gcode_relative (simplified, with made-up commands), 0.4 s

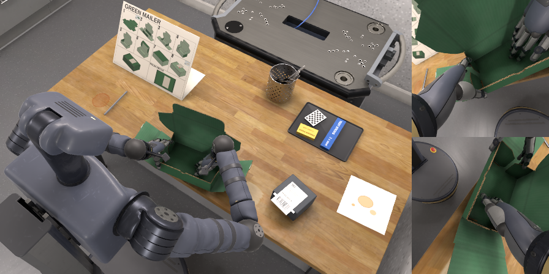R 454 -144 787, 1 -45 -89, -2 89 -45, 30, tips 56 104 74, 26 141 100, 5 157 98, -17 145 97, -40 123 85. L 367 67 804, -11 -13 -99, -95 -26 14, 95, tips 16 -34 127, 24 -146 93, 9 -143 108, -13 -131 105, -31 -125 83. Base. Camera -102 -491 2063, 45 32 -83, 59 -81 0

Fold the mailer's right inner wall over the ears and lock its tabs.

T1 G91 G1 X-0.4 Y0.0 Z-0.6 A0.0 B0.0 C0.0 S28.7
T1 M100 (middle) 0.6 -0.7 1.0
T2 G91 G1 X0.0 Y0.0 Z0.0 A0.0 B0.0 C0.0 S92.3
